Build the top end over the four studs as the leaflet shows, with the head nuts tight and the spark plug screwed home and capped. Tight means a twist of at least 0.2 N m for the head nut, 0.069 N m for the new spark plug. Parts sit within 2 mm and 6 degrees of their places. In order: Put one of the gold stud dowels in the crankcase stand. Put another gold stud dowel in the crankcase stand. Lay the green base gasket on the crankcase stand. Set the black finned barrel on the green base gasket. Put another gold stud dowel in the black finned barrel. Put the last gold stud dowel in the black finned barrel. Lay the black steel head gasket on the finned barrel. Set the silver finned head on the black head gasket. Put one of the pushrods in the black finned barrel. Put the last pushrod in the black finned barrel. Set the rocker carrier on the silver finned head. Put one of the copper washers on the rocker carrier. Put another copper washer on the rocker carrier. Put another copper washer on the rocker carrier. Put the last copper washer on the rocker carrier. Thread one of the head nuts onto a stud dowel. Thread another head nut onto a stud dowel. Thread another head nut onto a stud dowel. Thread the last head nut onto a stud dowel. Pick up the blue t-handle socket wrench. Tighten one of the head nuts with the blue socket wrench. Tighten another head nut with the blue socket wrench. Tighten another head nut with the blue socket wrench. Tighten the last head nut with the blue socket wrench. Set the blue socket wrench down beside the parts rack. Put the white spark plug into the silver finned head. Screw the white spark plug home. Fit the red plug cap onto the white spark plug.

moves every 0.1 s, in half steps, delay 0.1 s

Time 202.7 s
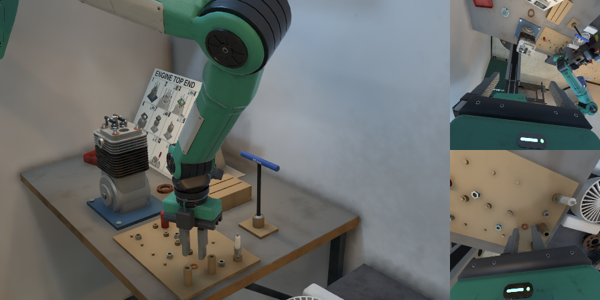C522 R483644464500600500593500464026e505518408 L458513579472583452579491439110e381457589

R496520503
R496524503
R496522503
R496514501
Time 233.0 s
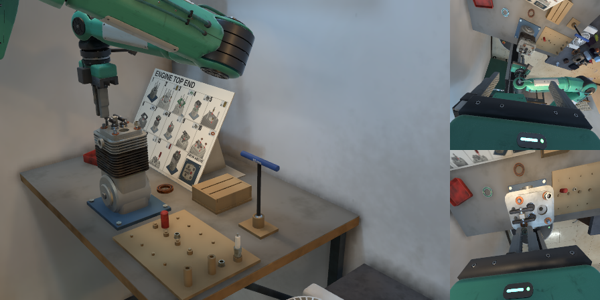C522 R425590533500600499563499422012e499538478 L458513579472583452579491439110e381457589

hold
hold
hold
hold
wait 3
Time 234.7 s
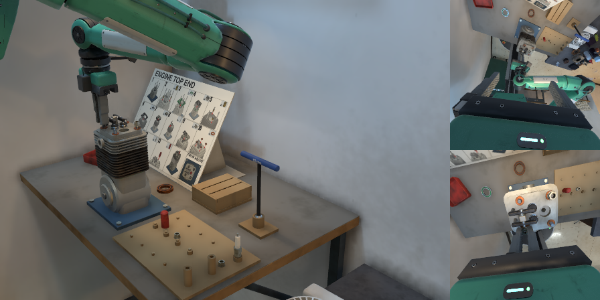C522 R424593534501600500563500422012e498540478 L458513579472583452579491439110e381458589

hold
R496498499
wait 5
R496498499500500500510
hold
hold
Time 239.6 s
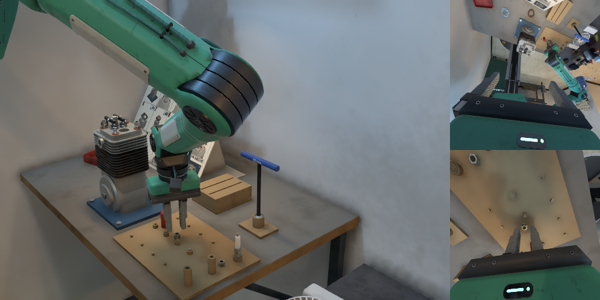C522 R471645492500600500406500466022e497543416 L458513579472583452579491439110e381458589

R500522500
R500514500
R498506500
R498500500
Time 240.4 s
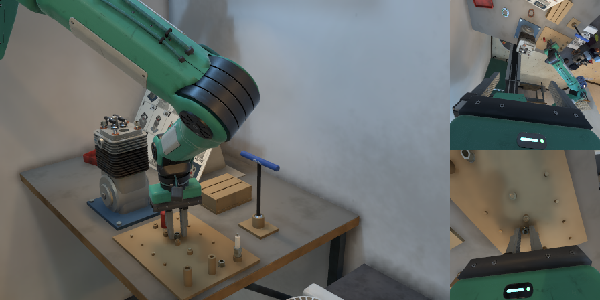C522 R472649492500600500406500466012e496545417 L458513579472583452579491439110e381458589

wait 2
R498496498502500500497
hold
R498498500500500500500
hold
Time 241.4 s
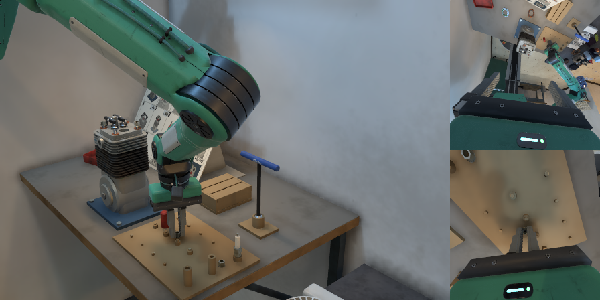C522 R472647492500600500406500466012e497544416 L458513579472583452579491439110e381458589

R467424523500498500500
R451408537
R440398549500496500500
R433394554e510508553
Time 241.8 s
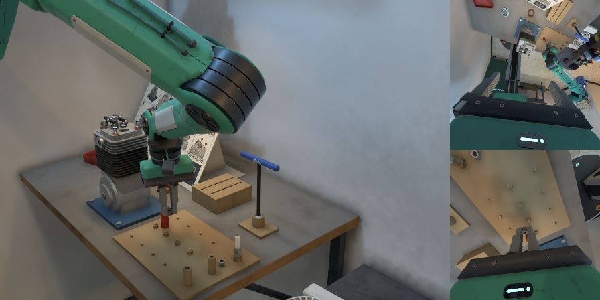C522 R466633497500600500406500466012e498542418 L458513578472583452579491439110e381458589

R429392556500496500500
R429390554498496500500
R431390552498496500500
R432392550500496500500
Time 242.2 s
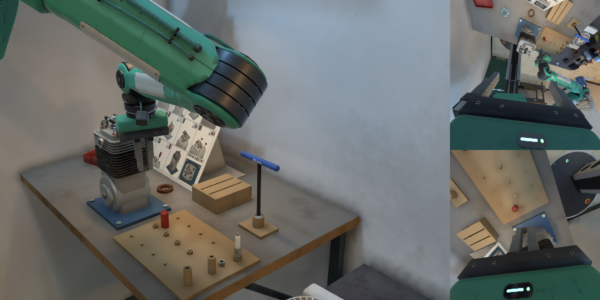C522 R452610509500600500407500463012e500545430 L458513579472583452579491439110e381458589

R436398547500496500500
R445416542
R454440535500498500500e500492585
R467480523e506482560
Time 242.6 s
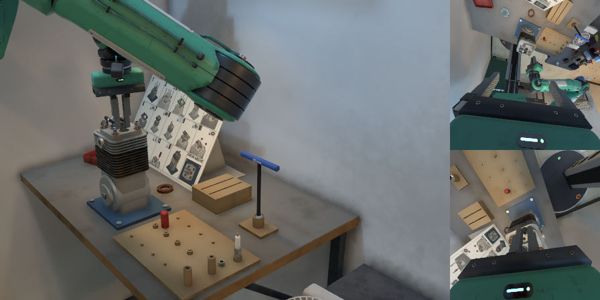C522 R439589519500600500408500461012e499549450 L458513579472583452579491439110e381458589

R480512513e500494530
R488528504e495506507
R494530501
R498518498
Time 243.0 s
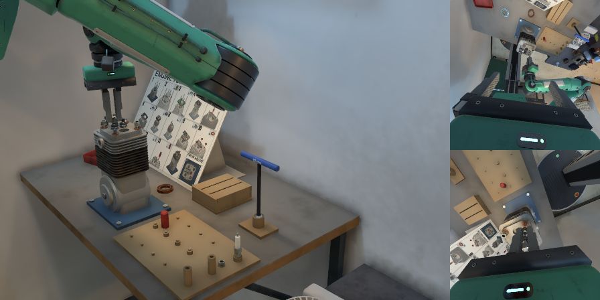C522 R434589522500600500408500460012e499547458 L458513579472583452579491439110e381458589

hold
hold
hold
hold
hold
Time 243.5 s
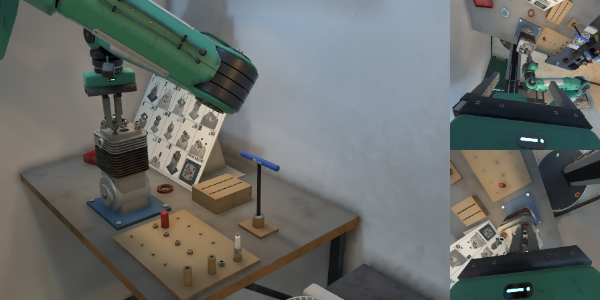C522 R434591522500600500408500460012e499548457 L458513579472583452579491439110e381458589

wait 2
R497500496
R499500494
R499500494
R497500496
R496502499
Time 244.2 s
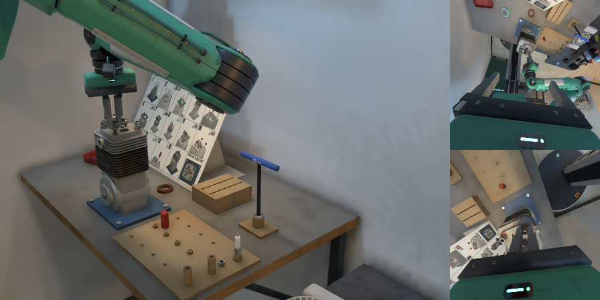C522 R435592521500600500408500460012e499548456 L458513579472583452579491439110e381458589

R496502501
R496502503
R496502503
R496502501
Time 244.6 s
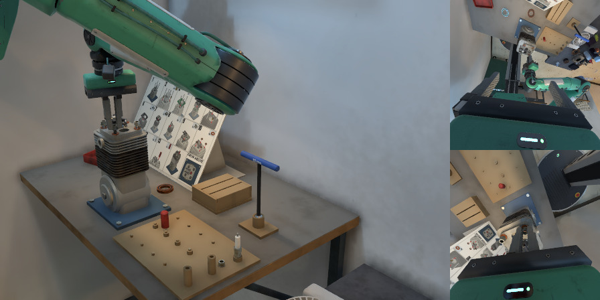C522 R434592522500600500408500460012e499548456 L458513579472583452579491439110e381458589

R498502498
R498504498
R498504498
R498502498
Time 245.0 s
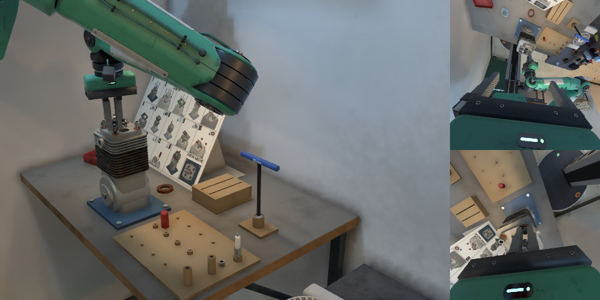C522 R434593522500600500408500460012e498548456 L458513579472583452579491439110e381458589

hold
hold
R497500496498498500510
hold
R498500498500500498500
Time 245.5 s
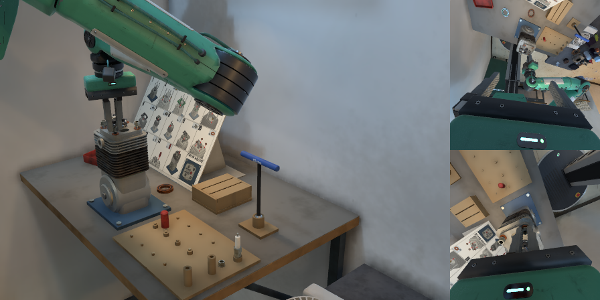C522 R434594522500600500409500460016e498548456 L458513579472583452579491439110e381458589

hold
hold
hold
R496486501
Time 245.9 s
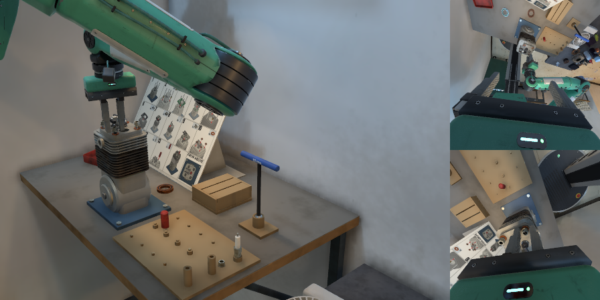C522 R434594522500600500409500460022e498549456 L458513579472583452579491439110e381458589

R498472498
R501458496500502500500
R509456489500504500500
R521478477500510500500
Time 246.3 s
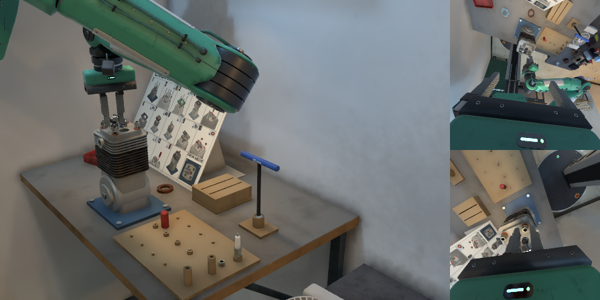C522 R435589521500600500408500460022e499547457 L458513579472583452579491439110e381458589

R535510463500516500500
R555540448500520500500
R570556436500526500500
R579566428500530500500
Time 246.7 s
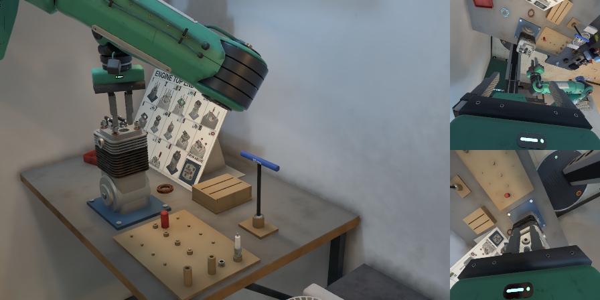C522 R443590514500600500405500470022e502543443 L458513579472583452579491439110e381458589

R580570424500530500500
R580572424500530500500
R580570426500530498500
R578570426500530498500
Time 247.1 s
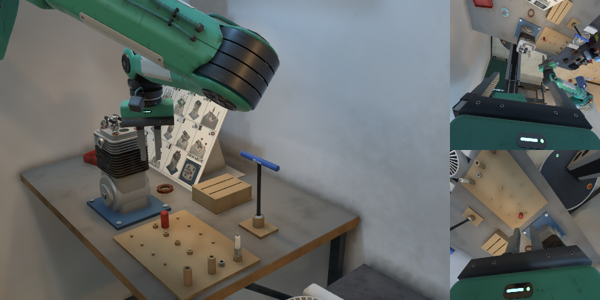C522 R461605498500600500400500492022e503534417 L458513578472583452579491439110e381458589

R578568426502530500500
R580570424502530500500
R580570424500530500500
R578570426500530500500e497472476
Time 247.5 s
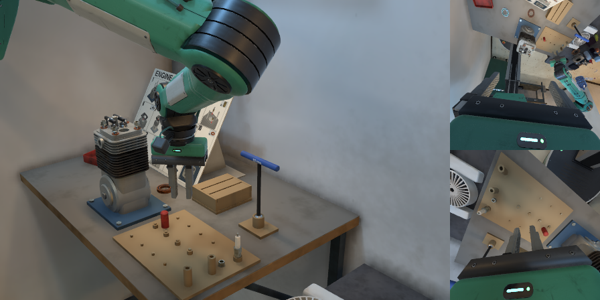C522 R481623479500600500402500518022e501522400 L458513579472583452579491439110e381458589

R575566433500528498500
R561554445500522498500
R541544458500516500500
R521534477500510500500
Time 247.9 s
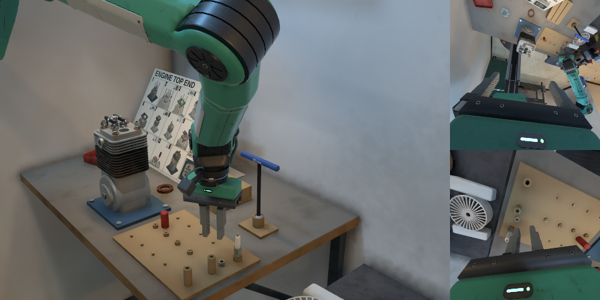C522 R496637466500600500407500536022e500519397 L458513579472583452579491439110e381458589

R507526491
R500512500
R498502500500500498500
R498498500
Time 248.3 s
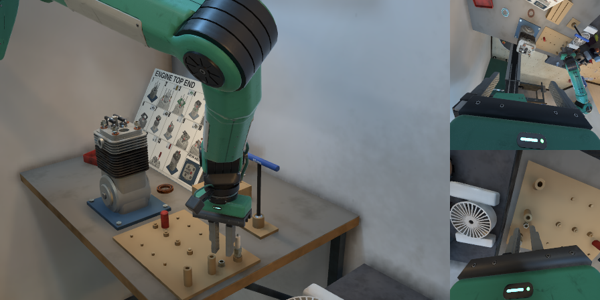C522 R498642464499600500408500539022e500521398 L458513579472583452579491439110e381458589

hold
hold
R496506501
R494516501500498500500
R492524501
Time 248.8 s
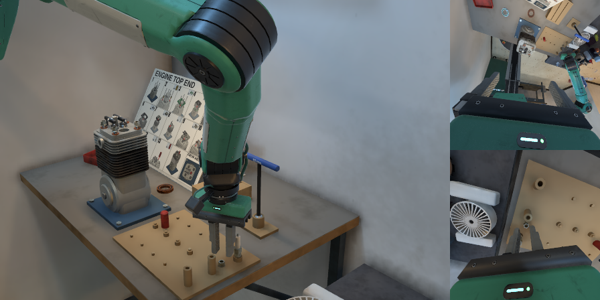C522 R498643464500600500408500539022e500522398 L458513579472583452579491439110e381458589

R494528501500498500500
R496524501
R496516501
R496506501
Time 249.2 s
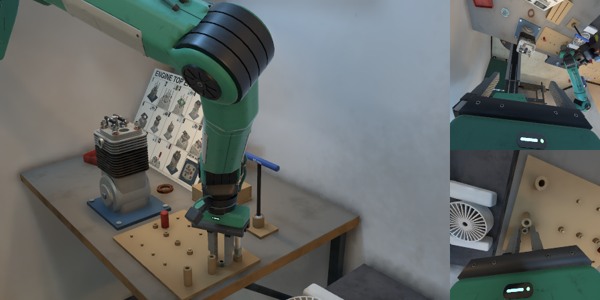C522 R497648464500600500407500538022e499526400 L458513579472583452579491439110e381458589

hold
R498498500
R498498500500500500488
hold
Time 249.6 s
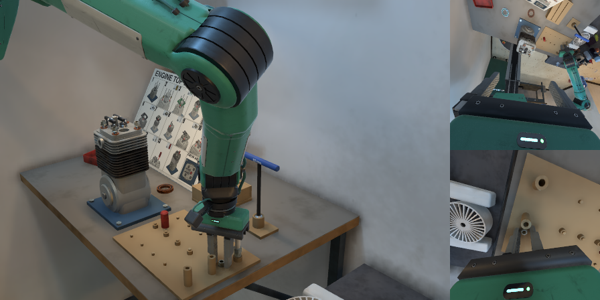C522 R497650465500600500407500538022e499527400 L458513579472583452579491439110e381458589

hold
hold
R498498498500500498497
hold
hold
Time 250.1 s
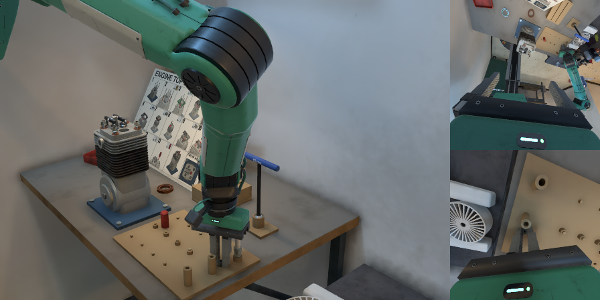C522 R497650465500600500407500537012e499527400 L458513579472583452579491439110e381458589

hold
R498486500
R498470498
R496448501
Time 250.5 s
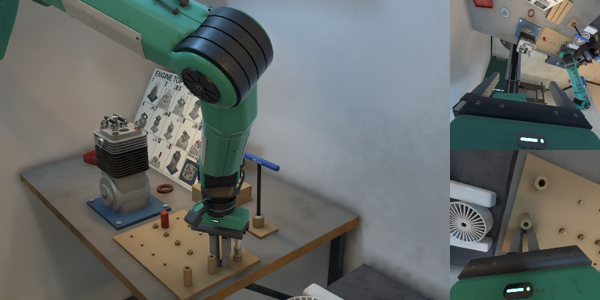C522 R497649464500600500407500537012e499527400 L458513579472583452579491439110e381458589

R491432505500502500500
R479422521500504500500
R465420539500508500500
R448428564500512500500
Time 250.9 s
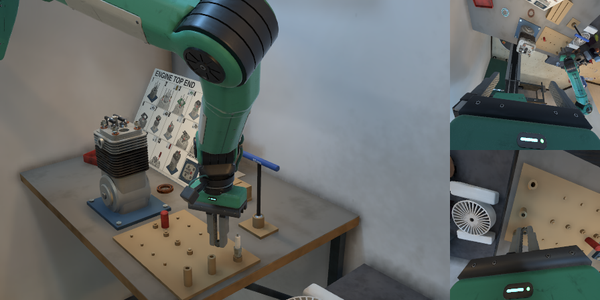C522 R494633468500600500408501540012e500518397 L458513578472583452579491439110e381458589

R437436580500514500500
R430434591500516500500
R430430589500516502500e510544553
R430430589500516500500e511546563
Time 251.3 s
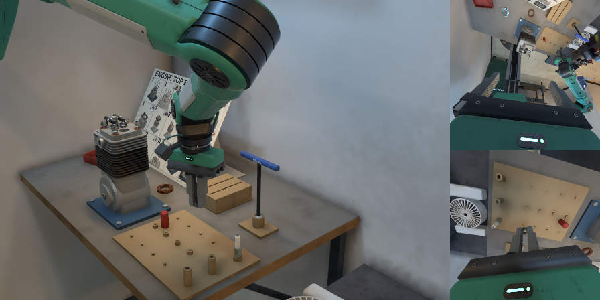C522 R483621482500600500412501548012e501523402 L458513579472583452579491439110e381458589

R427432587500516500500
R427434587500516500500
R429434587500516500500
R430434591500516500500
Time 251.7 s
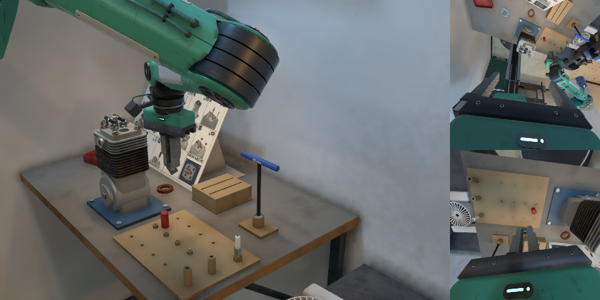C522 R468606502500600500419500559012e502535417 L458513579472583452579491439110e381458589

R430436591500516500500
R428436589500516500500e487542625
R427438585500516500500e482534628
R431440582500516500500e488506631
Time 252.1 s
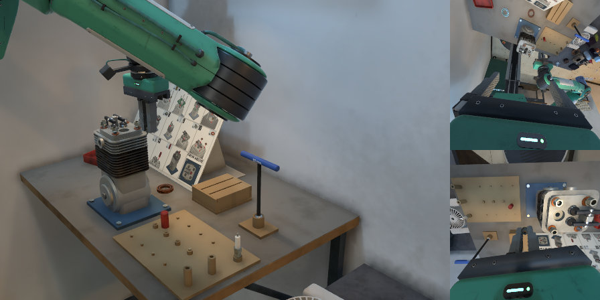C522 R453592521500600500427500568012e500546442 L458513579472583452579491439110e381458589

R435446580500516500500e500470631
R447468568502512500500e496470604
R459496550500508500500e492482572
R472528530500506502500e493490539
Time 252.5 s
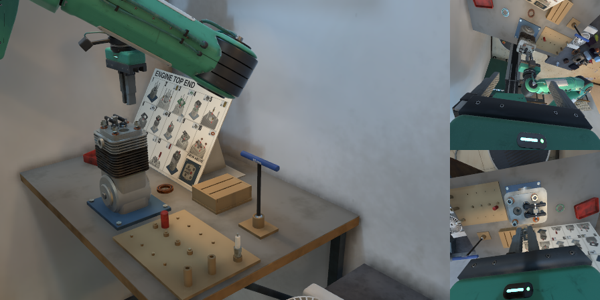C522 R440582538501600500435500576012e499544469 L458513579472583452579491439110e381457589

R484550516e494504513
R493550505502502500500e492514497
R496534499
R498516498
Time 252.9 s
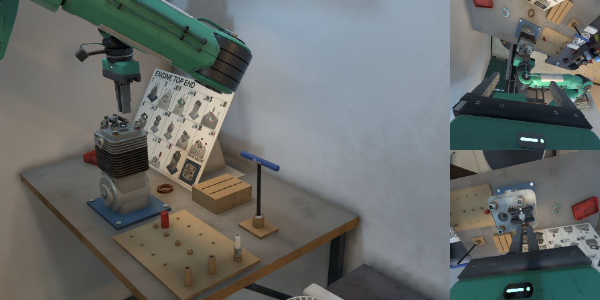C522 R436590543500600500437500578012e497544474 L458513579472583452579491439110e381457589

hold
hold
hold
hold
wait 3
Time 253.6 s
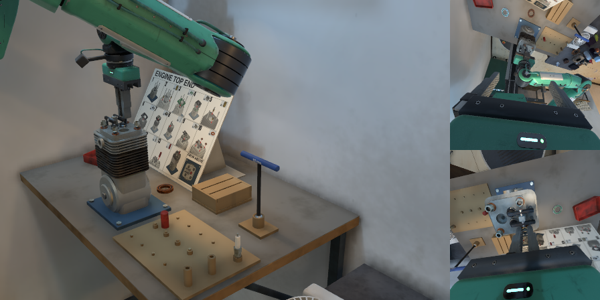C522 R436592543500600500437500578012e496545473 L458513579472583452579491439110e381457589

hold
R496500499
R498502498
R498502500
hold
R496502501
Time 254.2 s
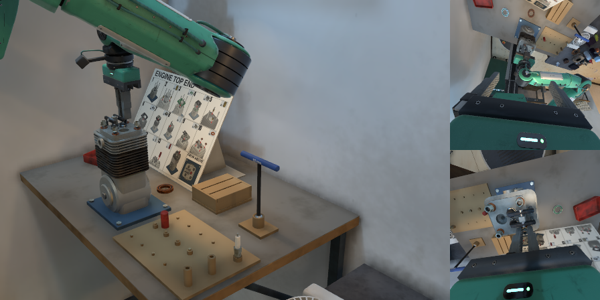C522 R436593543500600500437500578012e496545473 L458513579472583452579491439110e381457589

R496502499
R496502499
hold
hold
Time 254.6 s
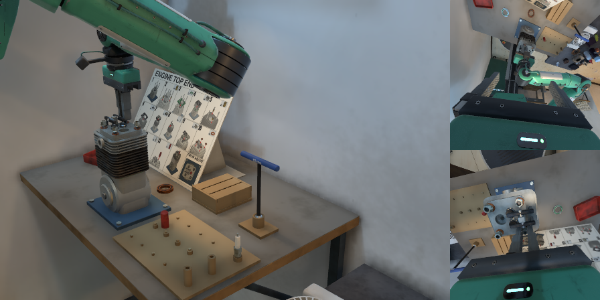C522 R436594543500600500437500578012e496546473 L458513579472583452579491439110e381457589

R496498499500500500510
hold
hold
hold
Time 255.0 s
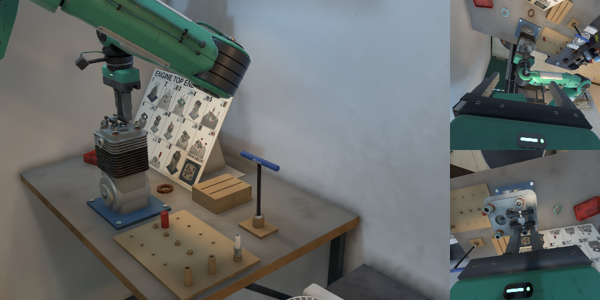C522 R436594543500600500437500578022e496546473 L458513579472583452579491439110e381457589

hold
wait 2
R498486498
R500474498500498500500
R506470497500496500500
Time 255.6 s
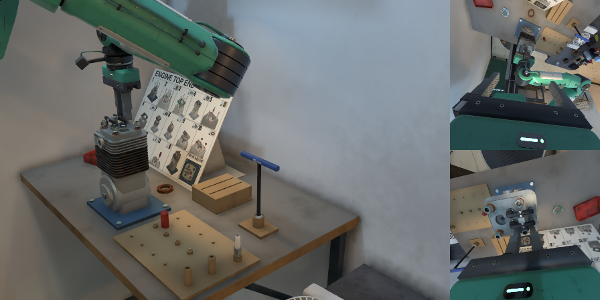C522 R436593543500600500437500578022e496545473 L458513579472583452579491439110e381457589

R515474492500490500519
R536488483500480500500
R555500474500470500500
R575508461500458500500
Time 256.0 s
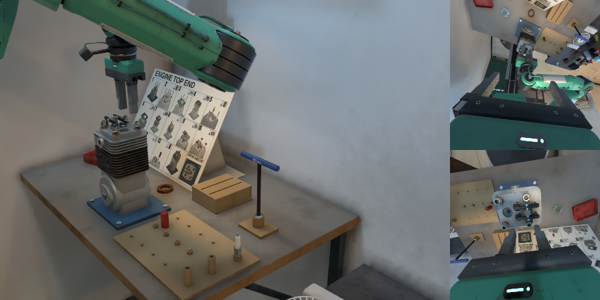C522 R441588541500600500431500572041e499542470 L458513579472583452579491439110e381457589

R592510453500448500500
R606510449498442500500
R614510448498440500500e534440408
R616510449500438498500
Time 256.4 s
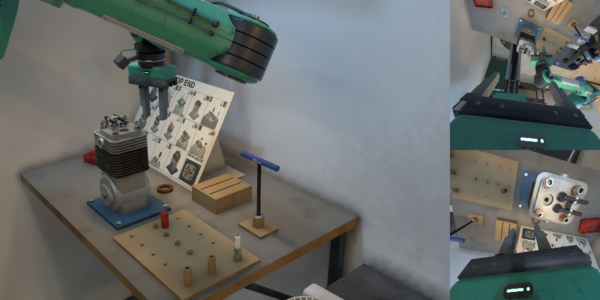C522 R464591530499600500407500537041e509529447 L458513578472583452579491439110e381457589

R614510450502436498500
R614512446500436500500
R613512442500436500500
R609510442500436498500
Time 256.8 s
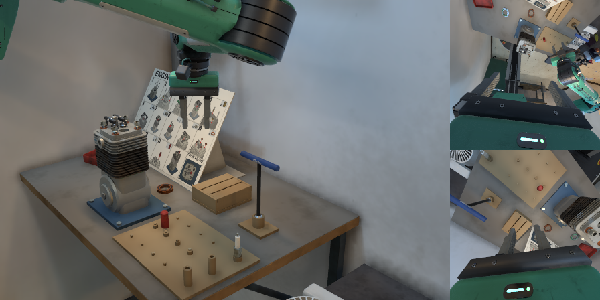C522 R489594519499600500400499491041e511519428 L458513579472583452579491439110e381458589

R606510447500438498500
R595510454500446498500
R580508463500454500500
R559508472500466500500
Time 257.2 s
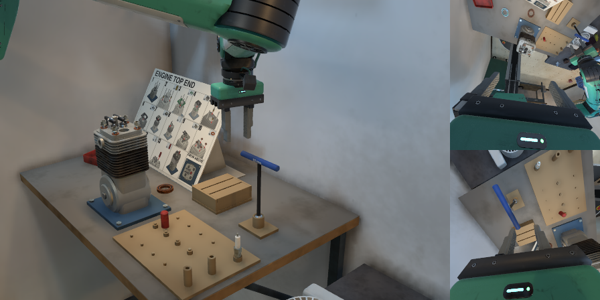C522 R509596509500600500411500454041e510514419 L458513578472583452579491439110e381458589

R540510480500476498500e502490498
R521516489500486498500e503496506
R508518497e501506508
R498512500
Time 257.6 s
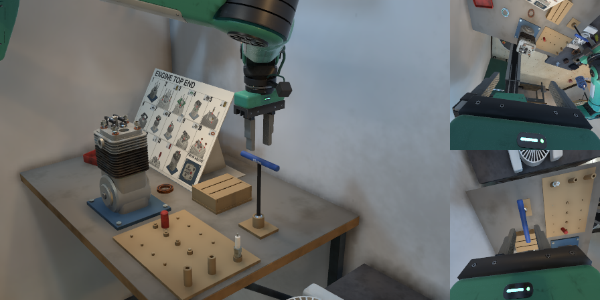C522 R519599504500600500422500437041e510512417 L458513579472583452579491439110e381458589

hold
hold
hold
hold
R496508499
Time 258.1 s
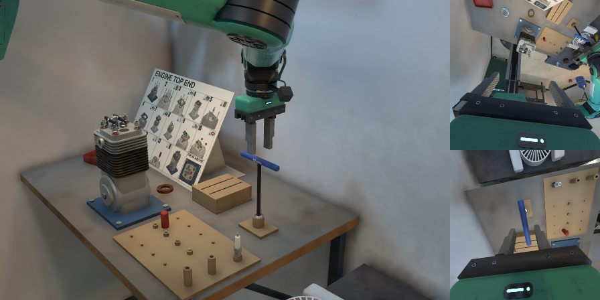C522 R520601504500600500422500437041e510513417 L458513579472583452579491439110e381458589

R496518499
R496528499
R498534498
R498530500
